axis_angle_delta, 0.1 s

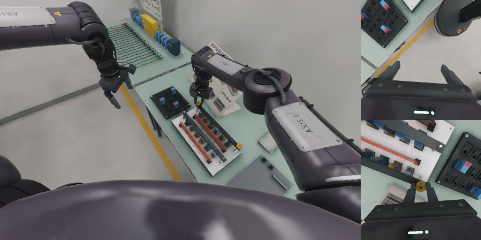R 627 -67 115, 0 0 -100, 40 92 0, 27. L 508 285 272, 0 -1 -100, -99 16 0, 110. Base. Camera 127 7 693, 54 4 -84, 7 -100 0

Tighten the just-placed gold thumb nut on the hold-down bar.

right position: 0.0 0.0 -0.1; rotation: 0.00 -0.01 -1.00 21.5; gripper: 2.5
left position: 0.0 0.0 0.0; rotation: 0.97 0.01 0.23 0.1
base: 0.0 0.0 0.0
